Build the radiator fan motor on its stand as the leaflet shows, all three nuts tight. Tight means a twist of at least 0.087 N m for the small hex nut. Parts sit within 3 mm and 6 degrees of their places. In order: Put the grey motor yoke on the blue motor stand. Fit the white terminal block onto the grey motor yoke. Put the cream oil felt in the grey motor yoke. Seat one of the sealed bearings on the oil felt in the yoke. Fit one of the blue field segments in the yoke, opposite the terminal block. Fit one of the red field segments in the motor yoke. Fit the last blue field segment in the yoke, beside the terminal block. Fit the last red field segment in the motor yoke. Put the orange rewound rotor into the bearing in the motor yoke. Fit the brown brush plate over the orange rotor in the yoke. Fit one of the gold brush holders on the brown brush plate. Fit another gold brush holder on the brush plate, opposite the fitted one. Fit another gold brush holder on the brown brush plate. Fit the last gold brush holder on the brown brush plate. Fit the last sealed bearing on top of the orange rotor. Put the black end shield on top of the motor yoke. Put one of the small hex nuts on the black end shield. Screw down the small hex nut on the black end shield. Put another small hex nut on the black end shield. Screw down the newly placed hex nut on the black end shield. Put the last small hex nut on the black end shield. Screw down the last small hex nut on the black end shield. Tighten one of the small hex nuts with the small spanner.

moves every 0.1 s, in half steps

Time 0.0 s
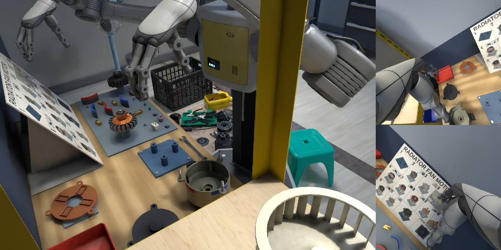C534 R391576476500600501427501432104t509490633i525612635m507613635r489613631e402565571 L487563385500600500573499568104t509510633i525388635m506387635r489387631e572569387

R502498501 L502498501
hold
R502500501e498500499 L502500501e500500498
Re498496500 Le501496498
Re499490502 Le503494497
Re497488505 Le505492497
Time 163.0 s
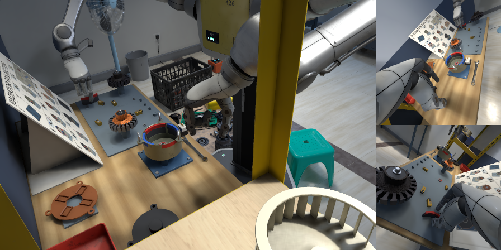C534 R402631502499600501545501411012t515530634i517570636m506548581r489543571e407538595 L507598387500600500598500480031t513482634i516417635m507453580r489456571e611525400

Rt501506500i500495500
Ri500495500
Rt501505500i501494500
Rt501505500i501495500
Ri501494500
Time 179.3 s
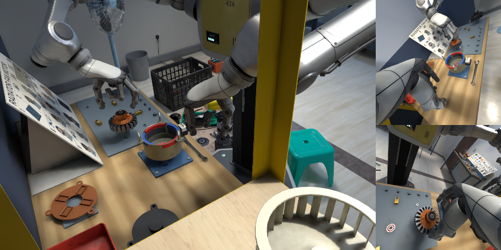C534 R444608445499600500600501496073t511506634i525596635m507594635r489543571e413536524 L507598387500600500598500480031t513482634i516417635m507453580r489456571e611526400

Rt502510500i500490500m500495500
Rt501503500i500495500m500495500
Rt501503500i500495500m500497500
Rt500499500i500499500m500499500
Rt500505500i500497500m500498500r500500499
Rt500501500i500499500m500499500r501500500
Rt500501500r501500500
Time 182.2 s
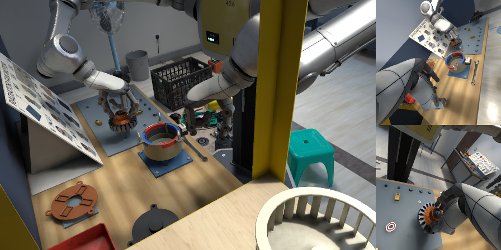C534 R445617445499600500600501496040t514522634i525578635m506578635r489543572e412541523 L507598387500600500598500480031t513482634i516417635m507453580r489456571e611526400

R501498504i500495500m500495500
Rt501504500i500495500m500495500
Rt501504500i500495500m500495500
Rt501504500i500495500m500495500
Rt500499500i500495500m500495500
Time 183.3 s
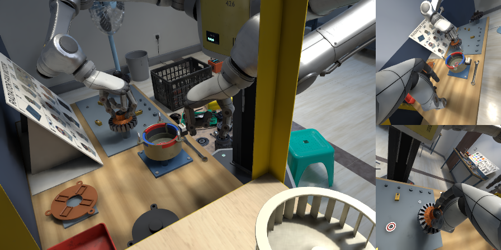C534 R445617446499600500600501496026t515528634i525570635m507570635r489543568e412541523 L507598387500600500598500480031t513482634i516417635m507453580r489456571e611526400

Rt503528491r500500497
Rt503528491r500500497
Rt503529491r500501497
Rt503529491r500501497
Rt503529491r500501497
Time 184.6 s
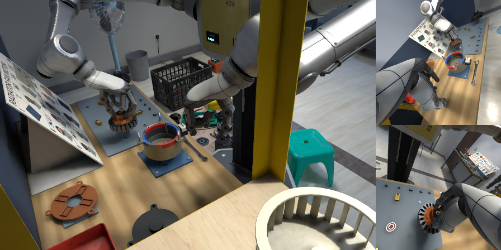C534 R445617446499600500600501496026t515528634i526570635m506570635r489547560e412541523 L507598387500600500598500480031t513482634i516417635m507453580r489456571e611526400

R501486504t502529490
R501482504t502529490m500486494
R501482504t502529490
R501480504t502529490
R501482504t502529490
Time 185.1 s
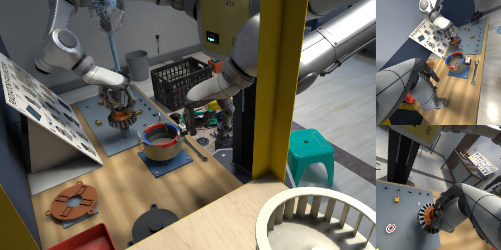C534 R445613446499600500600501496026t515528634i526570635m507570635r489547560e413539524 L507598387500600500598500480031t513482634i516417635m507453580r489456571e612526400

R501484504t502529490
R501484504t502529490
R500484502t502529490
R500484502t502529490
R503484503t502529490
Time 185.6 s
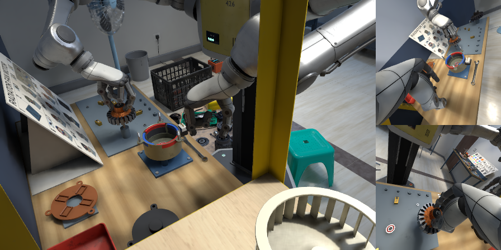C534 R445610446499600500600501496026t515528634i526570635m507570635r489547560e413537524 L507598387500600500598500480031t513482634i516417635m507453580r489456571e612526400

R503484503t502529490
R501484504t502529490
R500484502t502529490e504492493
R500484502t502529490e504492493
R501484504t502529490e505496495
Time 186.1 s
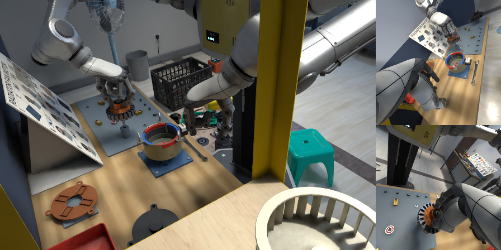C534 R445607446499600500600500496026t515528634i526570635m507570635r489547560e413535524 L507598387500600500598500480031t513482634i516417635m507453580r489456571e611525400

R499486504t502529490e503498497
R501488504t502529490
Rt502529490
Rt502529490
Rt502529490
Rt502529490
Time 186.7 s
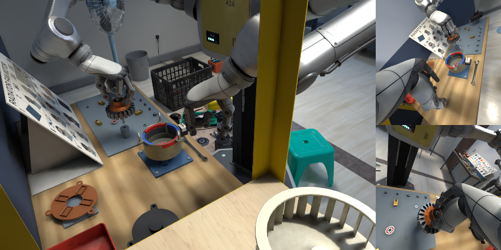C534 R445606446499600500600501496026t515528634i526570635m507570635r489547560e414534525 L507598387500600500598500480031t513482634i516417635m507453580r489456571e611526400

R501484504t502529490
R501466506t502529490
R501456504t502529490
R502456501t502529490
R502462501t502529490
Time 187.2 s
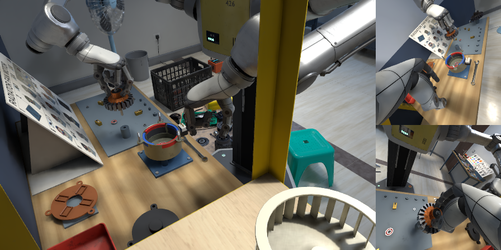C534 R446597446499600500600501496026t515528634i526570635m507570635r489547560e414530526 L507598387500600500598500480031t513482634i516417635m507453580r489456571e612526400

R502468501t502529490
R506474499t502529490
R513478493t502529490
R522484482t502529490
R532488473t502529490
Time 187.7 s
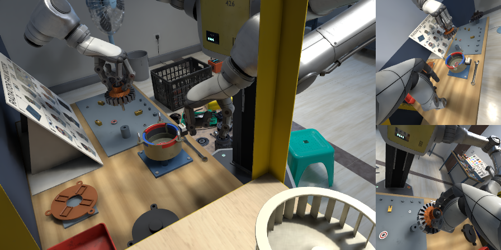C534 R449592442499600500600501496026t515528634i526570635m507570635r489547560e416528523 L507598387500600500598500480031t513482634i516417635m507453580r489456571e611526400

R539490467t502529490
R541490465t502529490
R541492465t502529490
R538494470t502529490
R536496472t502529490
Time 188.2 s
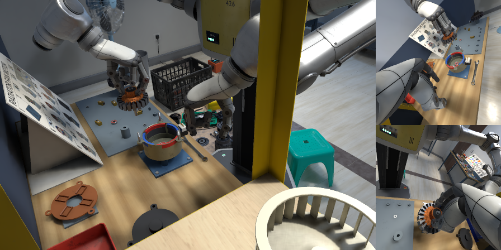C534 R460592432499600500600501496026t515528634i526570635m507570635r489547560e423528513 L507598387500600500598500480031t513482634i516417635m507453580r489456571e611526400

R536494472t502529490
R537496474t502529490
R535498475t502529490
R533498477t502529490
R532498478t502529490e525504469
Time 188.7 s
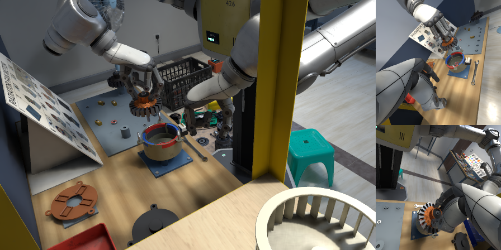C534 R470592424499600500600501496026t515528634i526570635m507570635r489547560e429530505 L507598387500600500598500480031t513482634i516417635m507453580r489456571e611526400

R530500480t502529490e526506471
R529502483t502529490e524510471
R525502483t502529490e520512474
R523502484t501529490e520512474
R514500490t501529490
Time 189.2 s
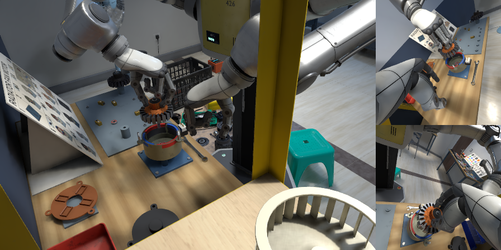C534 R477594418499600500600501496026t515528634i526570635m507570635r489547560e434531499 L507598387500600500598500480031t513482634i516417635m507453580r489456571e611526400

Rt501529490
Rt501529490
Rt501529490
Rt501529490
Rt501529490
R501496504t501529490
Rt501529490
Rt501529490
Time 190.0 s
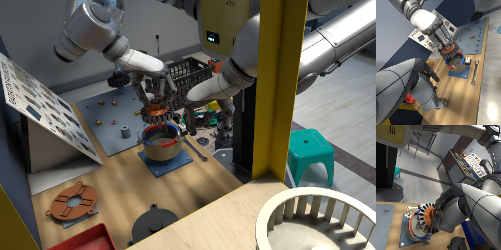C534 R477594418499600500600501496026t515528634i526570635m507570635r489547560e435531498 L507598387500600500598500480031t513482634i516417635m507453580r489456571e611526400

Rt501529490
R501496504t501529490
R500502502t501529490
R500506502t501529490
R500510502t501529490
R500514502t501529490
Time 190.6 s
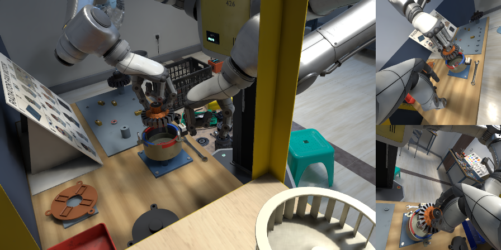C534 R477596418499600500600501496026t515528634i526570635m507570635r489547560e435533498 L507598387500600500598500480031t513482634i516417635m507453580r489456571e611526400

R500516502500500502500t501529490
R500516502t501529490
R501514504t501529490
R501514506t501529490
R501514506t501529490
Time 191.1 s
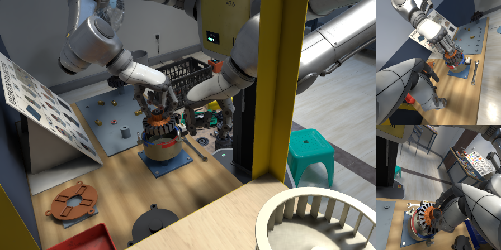C534 R477601418499600500600501496026t515528634i526570635m507570635r489547560e435535497 L507598387500600500598500480031t513482634i516417635m507453580r489456571e611526400

R501512504t501529490
R501510504t501529490
R501508504t501529490
Rt501529490
Rt501529490
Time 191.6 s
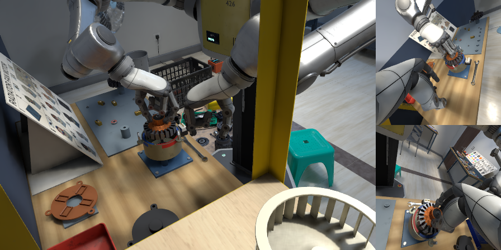C534 R477605418499600500600501496026t515528634i526570635m507570635r489547560e434537496 L507598387500600500598500480031t513482634i516417635m507453580r489456571e611526400

Rt501529490
Rt501529490
R499496504t501529490
R499498504t501529490
R499500502t501529490
R500502502t501529490
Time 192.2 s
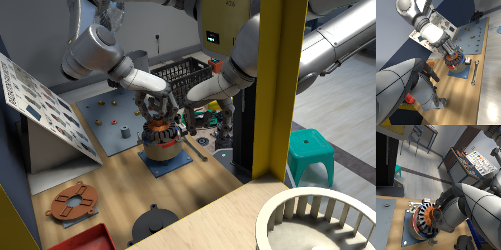C534 R477606418499600500600501496026t515528634i526570635m507570635r489547560e434538496 L507598387500600500598500480031t513482634i516417635m507453580r489456571e611526400

R501502504t501529490
R501502504t501529490
R501500504t501529490
R501502504t501529490
R499502504t501529490
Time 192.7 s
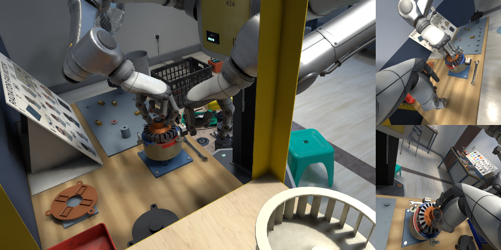C534 R477608418499600500600501496026t515528634i526570635m507570635r489547560e434539496 L507598387500600500598500480031t513482634i516417635m507453580r489456571e611526400

R501502504t501529490
R500502502t501529490
R501504504t501529490
R501502504t501529490
R501502504t501529490
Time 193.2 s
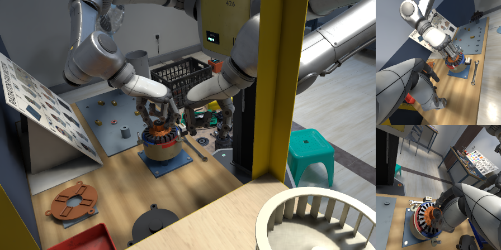C534 R477610418499600500600501496026t515528634i526570635m507570635r489547560e434540496 L507598387500600500598500480031t513482634i516417635m507453580r489456571e611526400

R501502504t501529490
R501502504t501529490
R499500504t501529490
R499500504t501529490
R501500504t501529490
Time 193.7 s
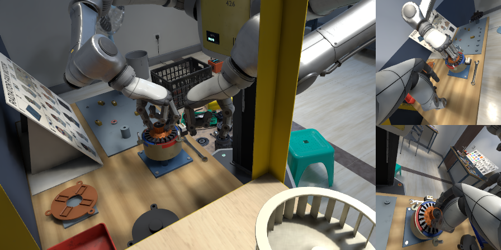C534 R477611418499600500600501496026t515528634i526570635m507570635r489547560e434541496 L507598387500600500598500480031t513482634i516417635m507453580r489456571e611526400

R500502502t501529490
R500502502t501529490
R501502504t501529490
R501500504t501529490
R501500504t501529490
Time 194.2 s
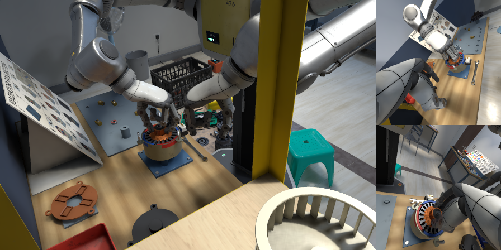C534 R477613417499600500600501496026t515528634i526570635m507570635r489547560e434542495 L507598387500600500598500480031t513482634i516417635m507453580r489456571e611526400

R501502504t501529490
R501502504t501529490
R501502504t501529490
R501502504t501529490
R501502504t501529490
R501496504t501529490
Rt501529490
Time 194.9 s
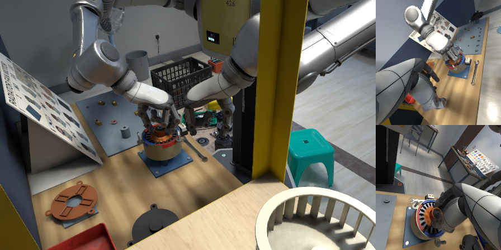C534 R477614418499600500600501496026t515528634i526570635m506570635r489547560e434543495 L507598387500600500598500480031t513482634i516417635m507453580r489456571e611526400

Rt501529490
Rt501529490
Rt501529490
Rt501529490
Rt501527491i498486496m500487495
R499498504t500514497i499493499m500493498
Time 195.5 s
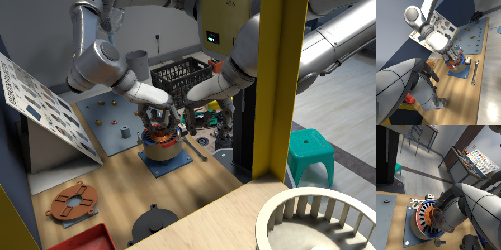C534 R477614418499600500600501496026t515528634i526570635m507570635r489547560e434543495 L507598387500600500598500480031t513482634i516417635m507453580r489456571e611526400

Rt500499500i499500500m499500500
Ri500501500m499500500
Rm500501500
R500500502t500500499i500501500
Rt500499500i500502500m500502500
Rt499496499i500506499m500506499r500499501
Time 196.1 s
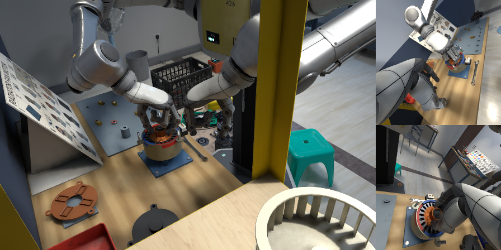C534 R477614418499600500600501496031t514525634i526572636m506572636r489547560e434543495 L507598387500600500598500480031t513482634i516417635m507453580r489456571e611526400

Rt499493500i500508500m500510499r500498505
Rt499492500i500510500m501511500r500499506
Rt499493500i500509500m500509500r500499506
Rr500499505
Rr500498505
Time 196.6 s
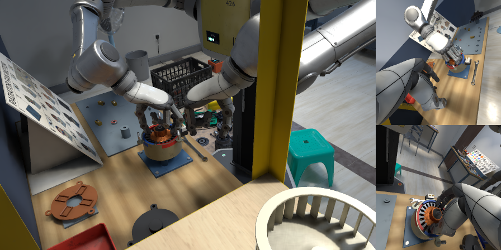C534 R477614418499600500600501496053t513516634i526585635m506585635r489545568e434543495 L507598387500600500598500480031t513482634i516417635m507453580r489456571e611526400

Rm500501500
hold
hold
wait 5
R501484504
R501464506500502498500
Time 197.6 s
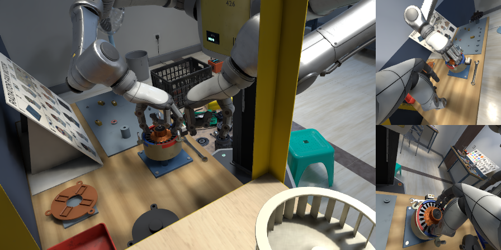C534 R477613418499600500600501496055t513515634i526586635m506586635r489543571e434542495 L507598387500600500598500480031t513482634i516417635m507453580r489456571e611526400

R500452506
R499452504500504500500
R499464504500508500500
R498478509500512500500
R490486519500518500500
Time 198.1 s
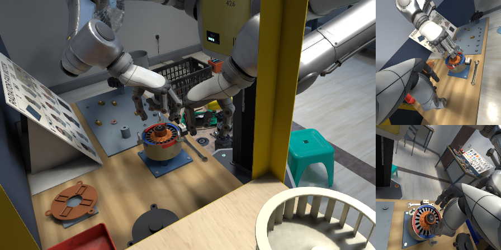C534 R477603418499600500599501490055t513515634i526586635m506586635r489543571e433536499 L507598387500600500598500480031t513482634i516417635m507453580r489456571e611526400

R482492533498524500500
R476494551498528499500
R468494564500528498500
R465496566500528500500
R469498565500528500500
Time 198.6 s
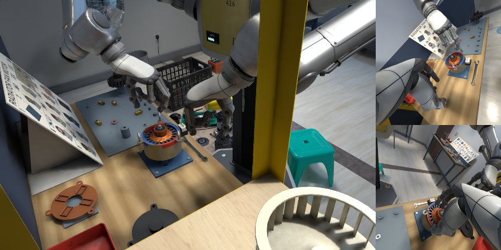C534 R469602431499600499594501465055t513515634i526586635m506586635r489543571e421528516 L507598387500600500598500480031t513482634i516417635m507453580r489456571e611526400

R474500560500528498500
R476500553501528498500
R477500549502528500500
R479504549500528500500
R481504546500526500500
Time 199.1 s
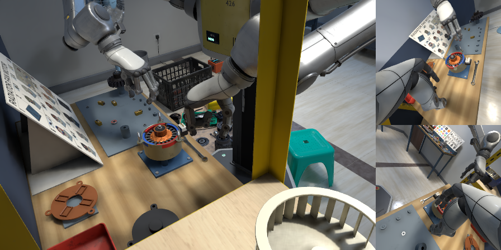C534 R463603445499600500580500440055t513515634i526586635m506586635r489543571e414522534 L507598387500600500598500480031t513482634i516417635m507453580r489456571e611526400

R480506544500524500500
R482508542500522500500
R483508539500522500500
R486508536502520500500
R487506532502518500500
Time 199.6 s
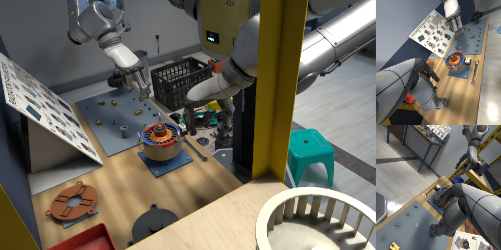C534 R458605455499600500566500424055t513515634i526586635m506586635r489543571e413517546 L507598387500600500598500480031t513482634i516417635m507453580r489456571e611526400

R491504523500512500500
hold
hold
hold
hold
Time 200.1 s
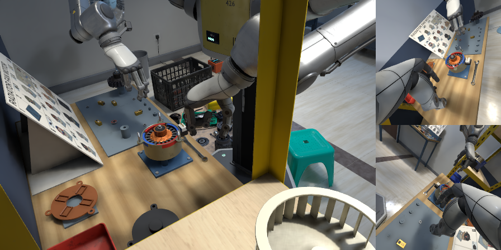C534 R457606458500600500561500421055t513515634i526586635m506586635r489543571e413516548 L507598387500600500598500480031t513482634i516417635m507453580r489456571e611526400

Lt500501500i500499500
Lt499508502i500488499m499498507r500500502
Lt496526500i502472495m498485526r499498517
Lt494544490i506456486m498448540r498470545
Lt494544483i508455478m500414526r497420543
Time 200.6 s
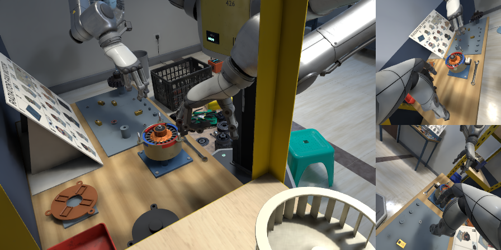C534 R457606458499600500561500421055t513515634i526586635m506586635r489543571e413515548 L507598387500600500598500480098t508515631i520380627m505423617r487444605e611526400

Lt496532482r500404517
Li503485488r502430492
Li501495496m501483492
Lt500503496r501493495
Lr500498498
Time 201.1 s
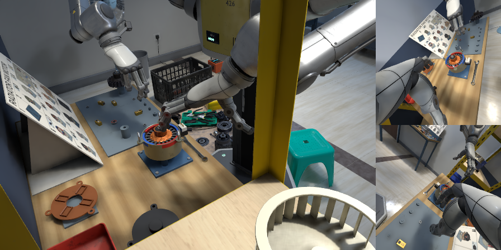C534 R457606458500600500562500421055t513515634i526586635m506586635r489543571e413515548 L507598387500600500598500480104t506539615i525358612m506358613r489357609e611526400

L497498503t500500499i500502502m500501502r500502502
L484500500t500496503i500505506m500506507r500506506
L468502498t501493506i500509508m500510509r500510509
L458502496t501490509i500511510m500511510r500511510
L455502495t501488509i500511510m500511509r500511509
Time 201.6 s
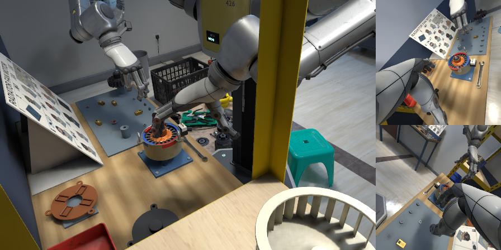C534 R456606458499600500561501421055t513515634i526586635m506586635r489543571e413515548 L500599386501600500598499480104t506530623i525368622m506369623r489368619e605525398

L454504497t501494505i500507506m500505504r500505504
L452504498i500505503m500505503r500505503
L450504498i500503502
L446506497500498500500t500499500r500502502
L443508496
